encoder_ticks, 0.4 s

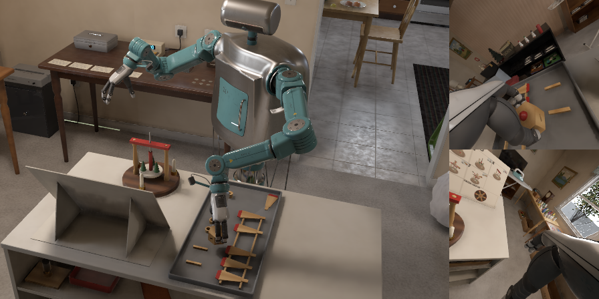R joints 42 44 -16 121 43 -102 33, 484 -295 231, 0 0 -100, 100 0 0, 96, tips 15 -12 123, 21 106 124, 4 106 125. L joints 88 62 -108 96 47 -80 117, 487 460 72, 0 0 -100, -35 -94 0, 49, tips 15 -13 124, 21 -76 125, 4 -77 126. Torso joints 355. Base. Camera 1205 1465 1157, -50 -69 -53, -83 56 6
2521,2549,1865,3429,2534,893,2422,96,15,-12,123,21,106,124,4,106,125,3044,2751,820,3142,2585,1136,3380,49,15,-13,124,21,-76,125,4,-77,126,355,0,0,2048

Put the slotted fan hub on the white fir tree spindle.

2520,2549,1865,3429,2534,893,2421,96,15,-12,123,21,106,124,4,106,125,3059,2746,831,3189,2584,1103,3375,34,16,-27,123,21,-67,124,4,-72,125,355,0,0,2048
